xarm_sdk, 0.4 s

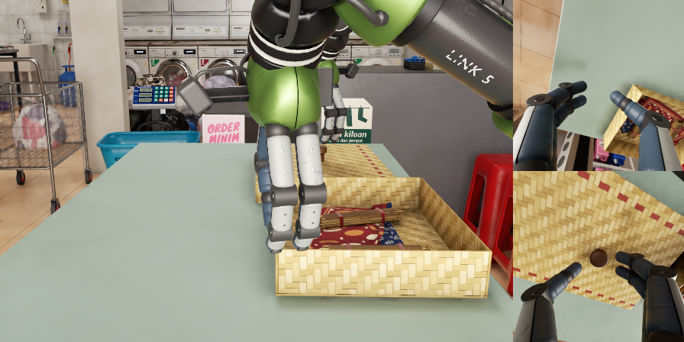R 696 -100 890, -3 2 -100, -89 46 4, 48, tips 0 -33 145, 12 32 147, -12 32 147. L 455 449 922, 0 0 -100, 72 -70 0, 33, tips 0 26 145, 12 -25 146, -12 -24 146. Base. Camera 223 842 1088, 53 -81 -25, -84 -55 -1
right.set_servo_cartesian([696.2, -99.8, 890.4, 177.9, 0.1, -117.3])
right.set_gripper_position(323)
right.move_thumb(0.0, -33.0, 145.3)
right.move_index(11.5, 32.1, 146.7)
right.move_middle(-11.5, 32.0, 146.6)
left.set_servo_cartesian([454.5, 449.1, 922.2, -180.0, -0.1, 45.8])
left.set_gripper_position(223)
left.move_thumb(0.0, 25.7, 145.3)
left.move_index(11.5, -24.8, 146.1)
left.move_middle(-11.5, -24.3, 146.3)
base.move(0.0, 0.0, 0.0)

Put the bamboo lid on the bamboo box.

right.set_servo_cartesian([696.5, -100.1, 855.6, 177.9, 0.2, -117.3])
right.set_gripper_position(322)
right.move_thumb(0.0, -32.8, 145.3)
right.move_index(11.5, 32.2, 146.6)
right.move_middle(-11.5, 32.1, 146.6)
left.set_servo_cartesian([454.5, 449.0, 922.2, -180.0, -0.1, 45.8])
left.set_gripper_position(222)
left.move_thumb(0.0, 24.9, 145.3)
left.move_index(11.5, -24.9, 146.1)
left.move_middle(-11.5, -24.4, 146.2)
base.move(0.1, -0.2, 0.0)
